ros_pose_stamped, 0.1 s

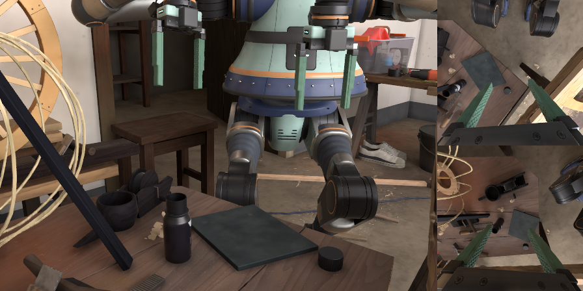R 367 -262 282, 25 1 -97, -65 74 -17, 80. L 396 13 251, -1 0 -100, -26 97 0, 80. Camera 1155 -125 407, -95 -7 -31, -7 100 0
right_pose: {position: {x: 0.3668, y: -0.2618, z: 0.2820}, orientation: {x: -0.358, y: 0.925, z: -0.043, w: 0.120}}
right_gripper: {position: 0.0800}
left_pose: {position: {x: 0.3959, y: 0.0131, z: 0.2508}, orientation: {x: 0.130, y: -0.991, z: 0.000, w: 0.003}}
left_gripper: {position: 0.0800}

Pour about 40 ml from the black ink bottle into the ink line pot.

right_pose: {position: {x: 0.3856, y: -0.2594, z: 0.2697}, orientation: {x: -0.474, y: 0.864, z: -0.077, w: 0.154}}
left_pose: {position: {x: 0.4128, y: 0.0134, z: 0.2298}, orientation: {x: 0.173, y: -0.985, z: 0.001, w: -0.001}}
